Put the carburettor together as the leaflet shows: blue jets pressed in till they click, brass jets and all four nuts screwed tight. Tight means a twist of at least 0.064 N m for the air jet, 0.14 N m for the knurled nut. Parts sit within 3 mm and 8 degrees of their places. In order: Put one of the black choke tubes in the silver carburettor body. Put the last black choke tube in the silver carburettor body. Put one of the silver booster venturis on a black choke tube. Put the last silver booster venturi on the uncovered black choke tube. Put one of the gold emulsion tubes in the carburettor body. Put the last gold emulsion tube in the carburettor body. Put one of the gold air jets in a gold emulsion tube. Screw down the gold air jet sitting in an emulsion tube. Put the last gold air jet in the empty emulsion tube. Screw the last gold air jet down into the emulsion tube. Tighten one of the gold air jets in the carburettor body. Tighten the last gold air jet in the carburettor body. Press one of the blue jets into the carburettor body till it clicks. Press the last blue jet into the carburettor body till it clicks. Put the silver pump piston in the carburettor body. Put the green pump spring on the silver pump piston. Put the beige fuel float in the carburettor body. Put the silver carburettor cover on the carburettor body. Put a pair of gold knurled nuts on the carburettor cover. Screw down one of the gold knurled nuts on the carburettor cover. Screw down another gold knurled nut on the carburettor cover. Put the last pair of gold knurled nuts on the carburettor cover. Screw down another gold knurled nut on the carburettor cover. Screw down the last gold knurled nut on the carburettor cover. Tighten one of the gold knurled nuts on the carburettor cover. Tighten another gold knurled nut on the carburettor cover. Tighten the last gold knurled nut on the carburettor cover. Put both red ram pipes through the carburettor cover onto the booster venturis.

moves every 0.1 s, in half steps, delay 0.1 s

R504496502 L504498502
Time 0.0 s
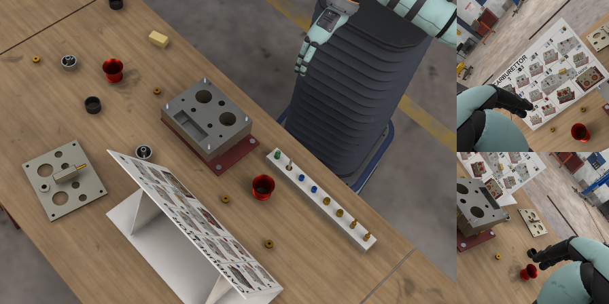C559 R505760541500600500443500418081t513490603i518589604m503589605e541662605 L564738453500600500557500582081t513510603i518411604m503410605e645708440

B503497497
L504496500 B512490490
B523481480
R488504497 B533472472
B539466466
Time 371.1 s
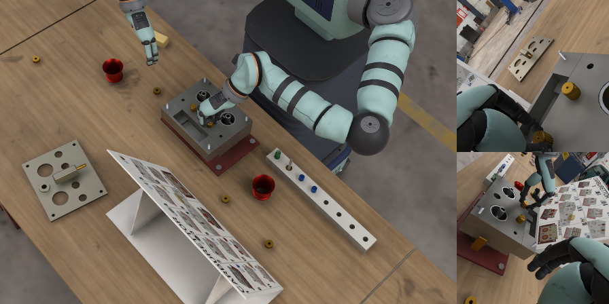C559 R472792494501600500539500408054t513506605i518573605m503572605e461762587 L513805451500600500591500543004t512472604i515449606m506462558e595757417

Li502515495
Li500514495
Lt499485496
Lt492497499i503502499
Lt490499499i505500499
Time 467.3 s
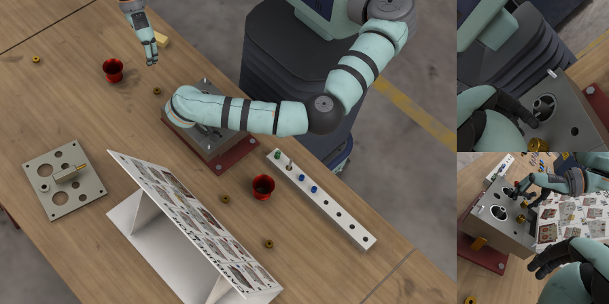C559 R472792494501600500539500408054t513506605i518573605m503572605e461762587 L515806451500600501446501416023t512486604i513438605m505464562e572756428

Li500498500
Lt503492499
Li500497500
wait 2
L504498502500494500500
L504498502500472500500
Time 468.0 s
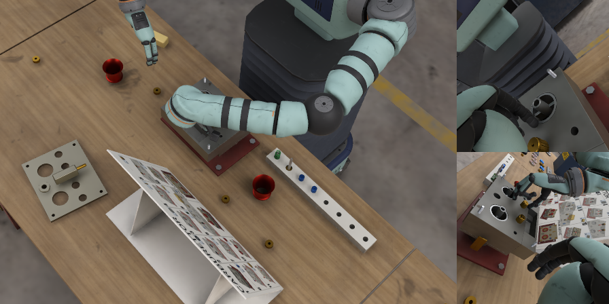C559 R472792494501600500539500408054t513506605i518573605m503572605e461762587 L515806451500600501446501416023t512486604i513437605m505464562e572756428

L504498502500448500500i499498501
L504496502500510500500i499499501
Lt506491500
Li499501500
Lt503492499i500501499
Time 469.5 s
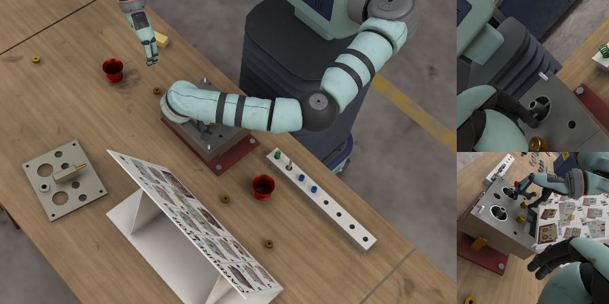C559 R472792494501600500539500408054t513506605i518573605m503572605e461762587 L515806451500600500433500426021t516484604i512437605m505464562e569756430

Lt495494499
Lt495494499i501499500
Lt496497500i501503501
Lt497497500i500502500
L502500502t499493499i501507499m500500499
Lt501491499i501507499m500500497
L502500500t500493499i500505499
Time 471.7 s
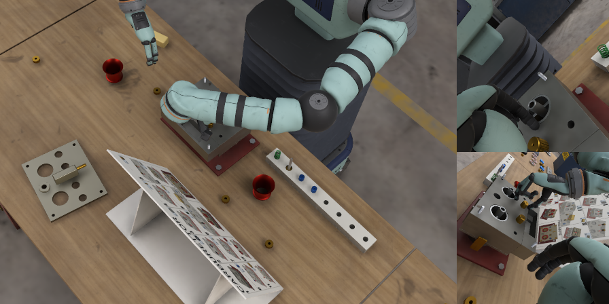C559 R472792494501600500539500408054t513506605i518573605m503572605e461762587 L515806450500600500432500426018t512483604i513440605m505464557e569756430

L502500502
hold
L504500502
hold
hold
hold
hold
L502500500
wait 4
L504502500500502500500
hold
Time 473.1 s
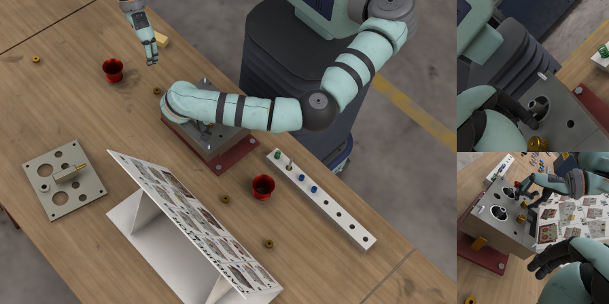C559 R472792494501600500539500408054t513506605i518573605m503572605e461762587 L515806450500600500432500426017t512482604i512440605m505464557e569756430

hold
L502498500
Lt501497500i501501500m500500501
L504498500t500502500i500498500m500499503
Lt500506501i500496501m500500505
Lt500507501
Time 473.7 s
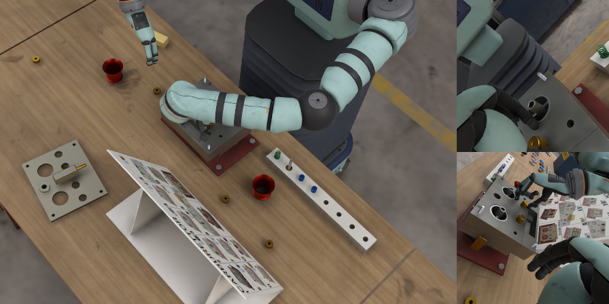C559 R472792494501600500539500408054t513506605i518573605m503572605e461762587 L515805450500600500432500427016t513480604i513439605m505463559e569756430

Lt500506500m500500502
Lt500503500m500500501
Lt500501500
Lt500499500
hold
hold
Li500499499
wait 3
Li500500501
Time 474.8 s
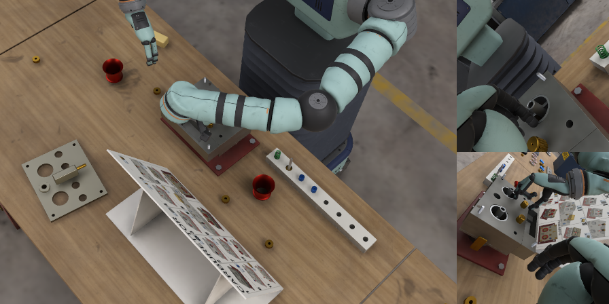C559 R472792494501600500539500408054t513506605i518573605m503572605e461762587 L515805450500600500432500427023t513485605i513435606m505464562e569756430

hold
hold
Li500501500
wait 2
L502498502500494500500
L502498502500474500500
L502498502500456502500i500501500
L504498502500448502500
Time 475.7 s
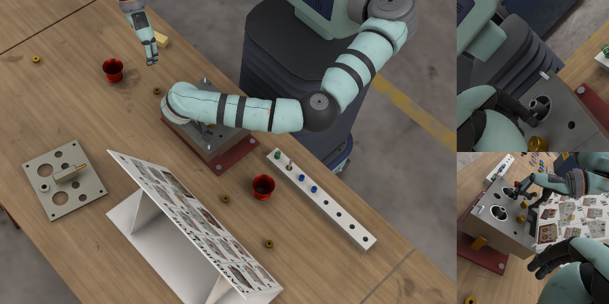C559 R472792494501600500539500408054t513506605i518573605m503572605e461762587 L514806451500600500442500418023t513485605i513436606m505464562e572758428

L504496502500446500500
L502498502500444500500
L502498500500512500500i499499500
Lt502500500
Lt501500500
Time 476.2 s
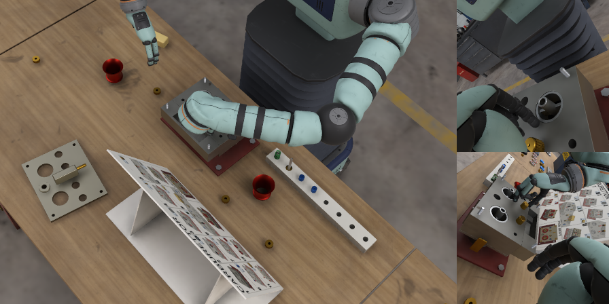C559 R473792494500600500539500408054t513506605i518573605m503572605e461762587 L515805450500600500461499408022t512485604i513437606m505464562e575759426

hold
L504498502
L504498502500504502500t499500500i499499500
L502498502500518502500
L502498502500532500500t499500500
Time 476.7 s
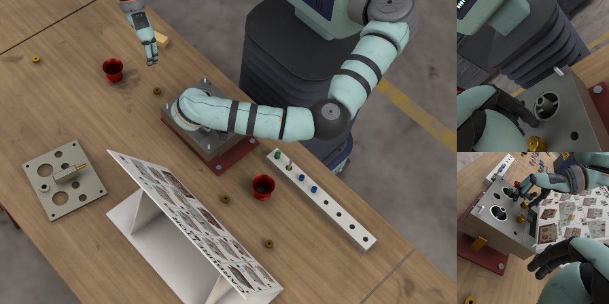C559 R472792494501600500539500408054t513506605i518573605m503572605e461762587 L515806450499600499457499410022t513485604i513436606m505464562e574759427

L502498502500536500500
L502498500500538500500
L502498498498536500500
L504498496498522500500
hold
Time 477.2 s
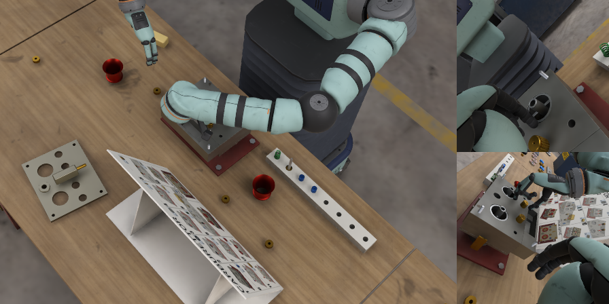C559 R472792494501600500539500408054t513506605i518573605m503572605e461761587 L514806451499600499430499428022t512485604i512437605m505464562e568756431

L506498497500502502500i501499500
hold
hold
Lt500497500i500503500
Lt500495500i500504500
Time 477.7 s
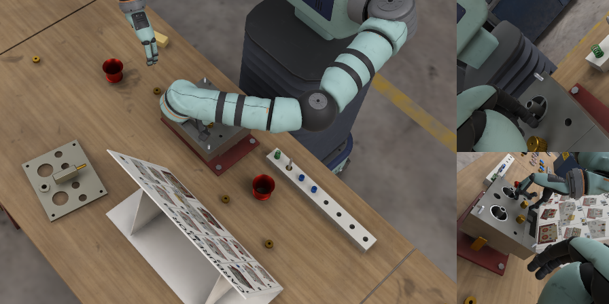C559 R472792494501600500539500408054t513506605i518573605m503572605e461762587 L515806450498600500429499429022t512485604i513437605m505464562e569756430

hold
Lt500495500i500505500
Lt500496500i500499500
Li500504499
Lt501494498i501508498m500500498
L504500502m500500497
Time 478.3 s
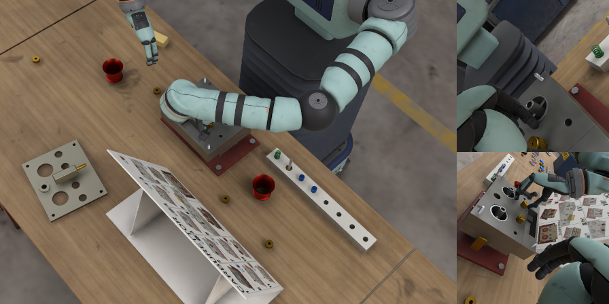C559 R472792494501600500539500408054t513506605i518573605m503572605e461762587 L515805450498600499429498430017t512480605i513439605m505464562e569756430

hold
Lt500498500i501506499m500500497
hold
L502498500m500500498
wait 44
L504496500500498500500
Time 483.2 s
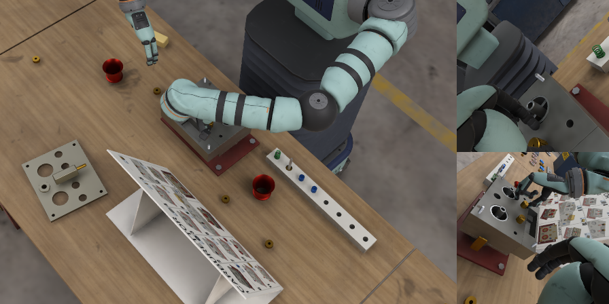C559 R472792494501600500539500408054t513506605i518573605m503572605e461762587 L515806450498600500429499429012t513476604i513441605m505464557e569756430

L504494500500494500500t500501500i500503500m500500501
L502492500500492500500t500504500i500499500m500500503
L502490502500490500500t499506501i499494501m500500502e500506500
L502488502500490500500m500500502
L504490502502490500500m500500502
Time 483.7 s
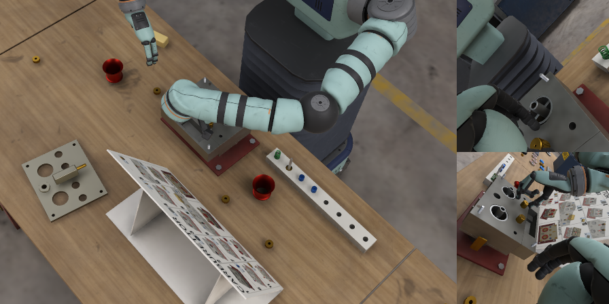C559 R472792494501600500539500408054t513506605i518573605m503572605e461762587 L515804450499600499435499424017t513481605i513439605m505464560e570757429

L504490502502490500500
L504492500500490498500t500501500m500500502
L504490500500490498500
L502490502500490500500
L500490502500490500500
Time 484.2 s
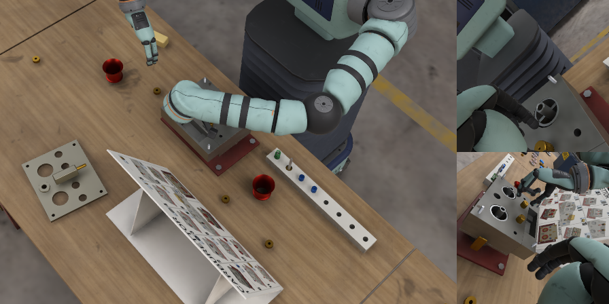C559 R472792494501600500539500408054t513506605i518573605m503572605e461762587 L515802450500600500442500418019t512483605i513438605m505464562e571756428

L500492502500490500500
L502492502500490500500
L502492502502490500500
L502492502502486500500
L502494502500484500500
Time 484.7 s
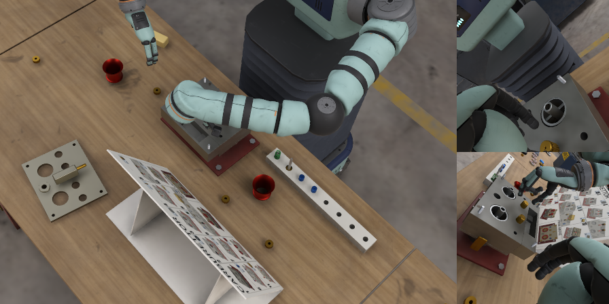C559 R472792494501600500539500408054t513506605i518573605m503572605e461762587 L515800451500600500451501413019t512483605i513438605m505464562e573756427

L500494504500478500500
L500494504500474500500
L500494504500470500500
L498494502500466500500
L496494504500466502500
